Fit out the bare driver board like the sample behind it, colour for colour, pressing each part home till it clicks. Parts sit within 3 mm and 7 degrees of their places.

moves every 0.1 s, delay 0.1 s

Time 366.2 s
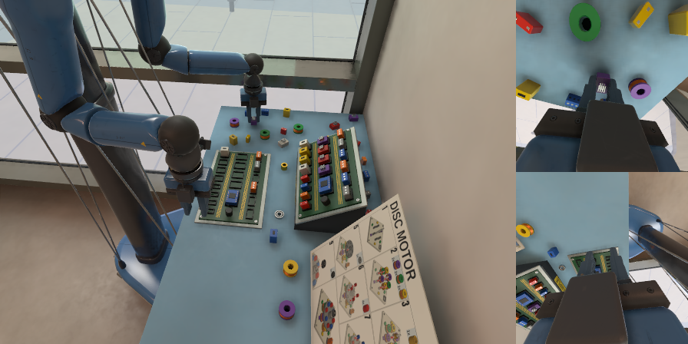C546 R462648366500600500401500511030e390598400 L494681504500600500400500491023e418603491

L497481494500495500500
L497482488500490500500
L497486482500486500500
L496490478499484500500
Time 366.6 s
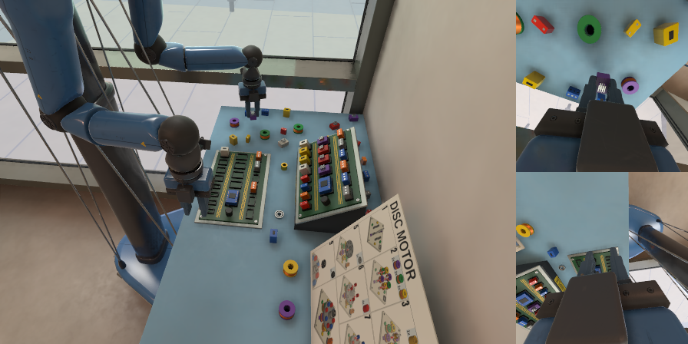C546 R462648366500600500401500511030e390598400 L493673500500600501402500481023e415603491

L496493476499484500500
L496496477500484500500
L497497478500483500500
L496498479499483500500
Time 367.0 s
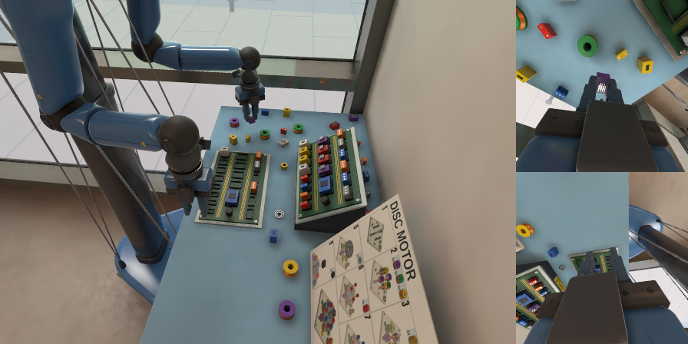C546 R462648366500600500401500511030e390598400 L492671490500600501410501457023e412602493

L496499479499483500500
L496500479500483500500
L497500479500483500500
L497501480499483500500
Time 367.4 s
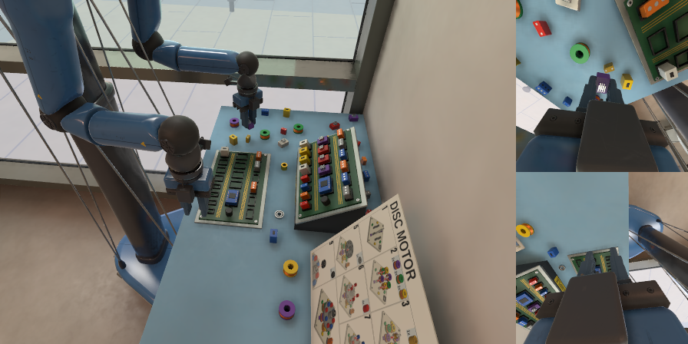C546 R462648366500600500401500511030e390598400 L490670481500600501424501435023e412602497

L497501480499483500500
L496500480499484500500
L496499479500484500500
L497500479500483501500
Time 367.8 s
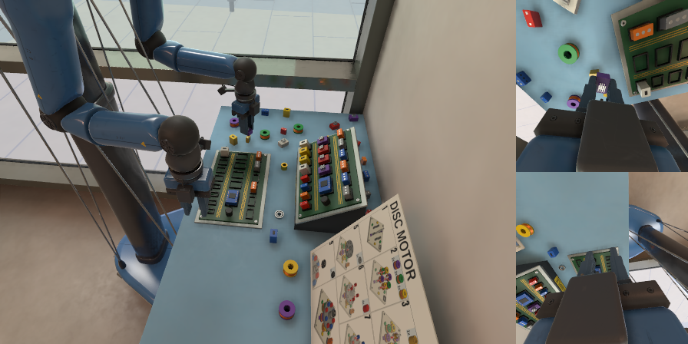C546 R462648366500600500401500511030e390598400 L488671472500600500443500418023e414602499

L497501479499484501500
L497501480499485500500
L497501481500486500500
L497502481500487500500
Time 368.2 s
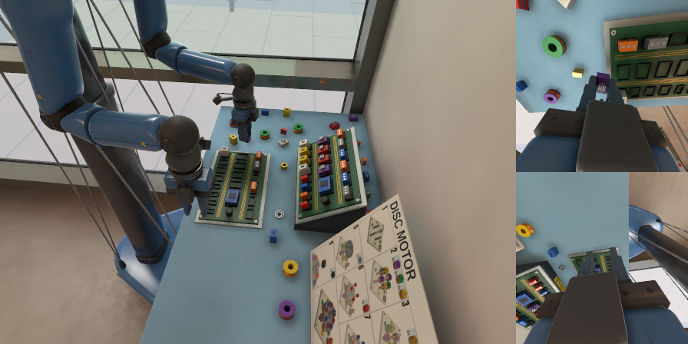C546 R462648366500600500401500511030e390598400 L487671463500600501464500407023e417603500

L497503482499488500500
L497504484499490500500
L496506486500491500500
L497508488500492500500
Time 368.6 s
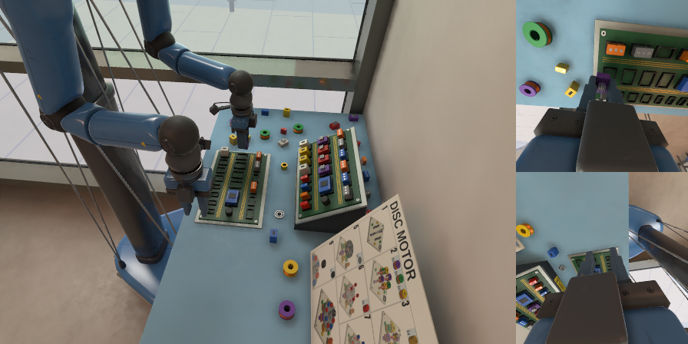C546 R462648366500600500401500511030e390598400 L486673455500600500481500402023e420603500

L498510491500494500500
L499510495499496500500
L499509499
L500507500
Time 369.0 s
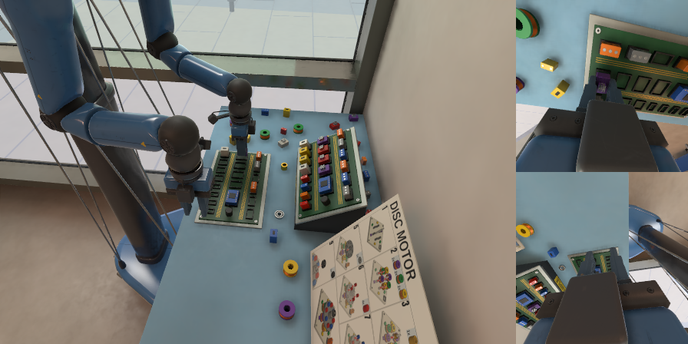C546 R462648366500600500401500511030e390598400 L485677452500600500489500401023e423604499

hold
hold
hold
L498501500
L496503500
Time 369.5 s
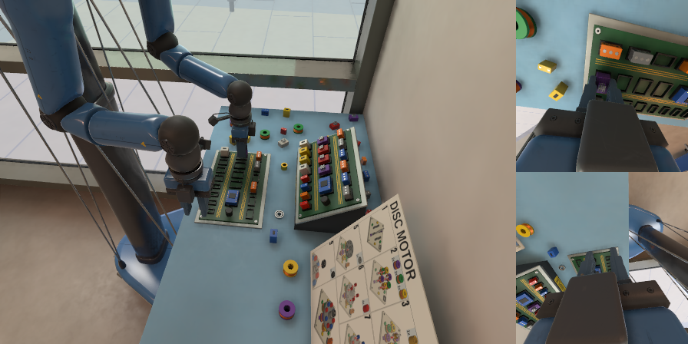C546 R462648366500600500401500511030e390598400 L485679452500600500489500401023e423604499

L497503501
hold
L499502500
L499503500
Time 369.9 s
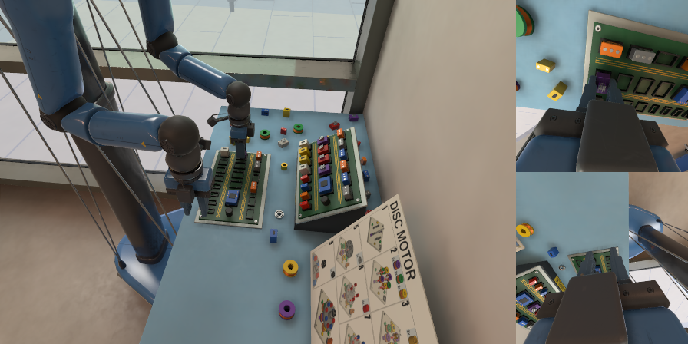C546 R462648366500600500401500511030e390598400 L484679452500600500489500401023e422604500

hold
L499502500
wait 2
L499501500
L499499500
L499498501
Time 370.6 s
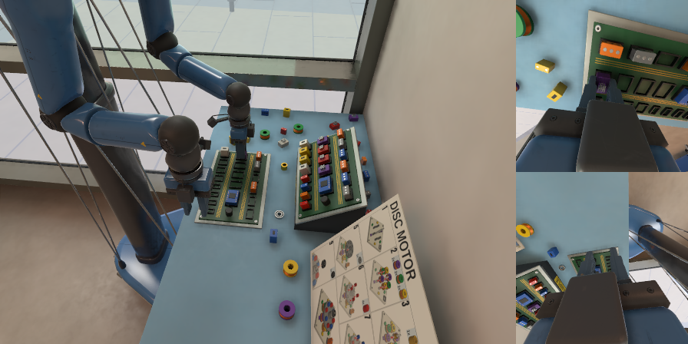C546 R462648366500600500401500511030e390598400 L484680452500600500489500401023e422604500

hold
L499499500
L500500500
L500502500
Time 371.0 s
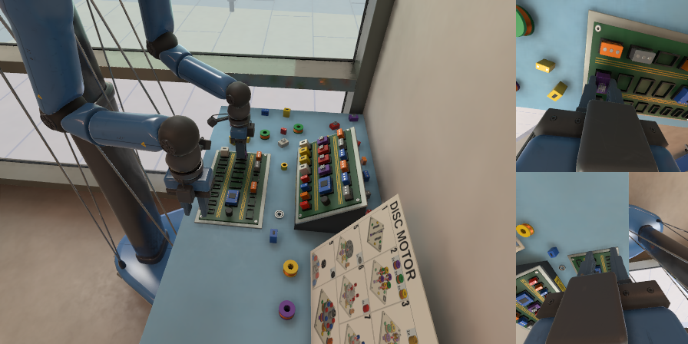C546 R462648366500600500401500511030e390598400 L484680452500600500489500401023e422604500

L499503500
hold
L499503500
hold
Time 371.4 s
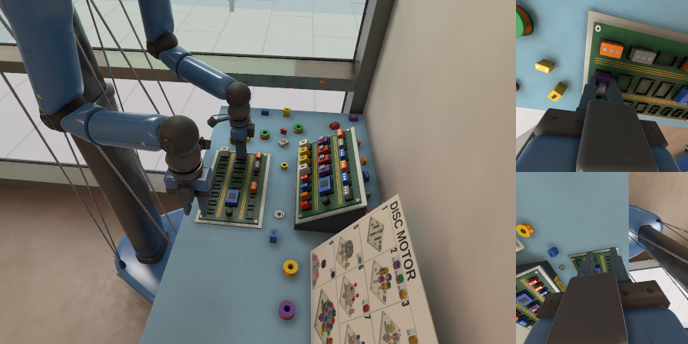C546 R462648366500600500401500511030e390598400 L484680452500600500489500401023e422604500

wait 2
L499503500
L499504500
L499505500
L499506500
